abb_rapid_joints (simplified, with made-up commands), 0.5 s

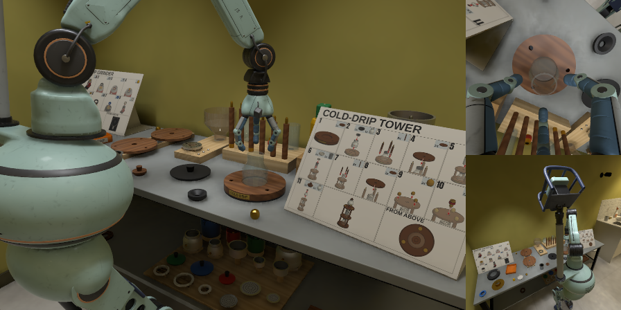R joints 33 33 110 8 32 -130, 378 -260 146, 0 0 -100, -1 100 0, 76, tips 0 -46 146, 40 22 146, -40 23 146. Torso joints 280. Base. Camera -509 -752 473, 79 51 -34, 55 -84 0
MoveAbsJ [33.0,32.6,109.6,8.0,31.5,-130.1], v10, fine, tool0;
g_MoveTo 75.9;
Set_thumb [0.0,-46.2,146.2];
Set_index [39.6,22.4,146.0];
Set_middle [-40.0,22.9,146.3];
Set_torso [280.0];
Set_base [0.0,0.0,0.0];

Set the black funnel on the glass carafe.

MoveAbsJ [33.2,31.2,109.4,7.6,33.2,-129.8], v30, fine, tool0;
g_MoveTo 78.3;
Set_thumb [0.0,-47.2,146.2];
Set_index [40.4,22.6,145.9];
Set_middle [-41.0,23.9,146.3];
Set_base [-0.1,0.0,0.0];
